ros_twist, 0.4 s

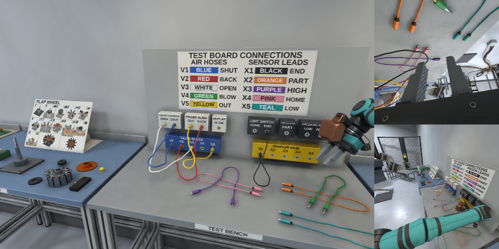R 663 83 166, -20 62 -76, -95 -32 -1, 30. Base. Camera -131 469 563, 94 14 -33, 14 -99 -1

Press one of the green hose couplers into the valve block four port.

twist: {linear: {x: -0.044, y: -0.062, z: -0.097}, angular: {x: 0.08, y: 0.06, z: 0.64}}
gripper: {position: 0.030}
cmd_vel: {linear: {x: 0.000, y: 0.000}, angular: {z: 0.000}}
